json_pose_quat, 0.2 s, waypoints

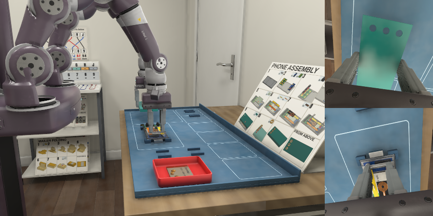R 411 -66 53, 0 -1 -100, -100 2 0, 29. L 415 227 77, 0 0 -100, 100 -1 0, 75. Base. Camera 274 -927 324, 18 96 -22, 98 -18 -1
{"right": {"position": [0.411, -0.066, 0.053], "rotation": [0.002, 0.701, -0.713, 0.003], "gripper": 0.029}, "left": {"position": [0.415, 0.227, 0.077], "rotation": [0.002, -0.712, -0.702, 0.000], "gripper": 0.075}, "base": [0.000, 0.000, 0.000]}

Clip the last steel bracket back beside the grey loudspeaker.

{"right": {"position": [0.411, -0.052, 0.049], "rotation": [0.001, 0.701, -0.713, 0.001], "gripper": 0.026}, "left": {"gripper": 0.065}}
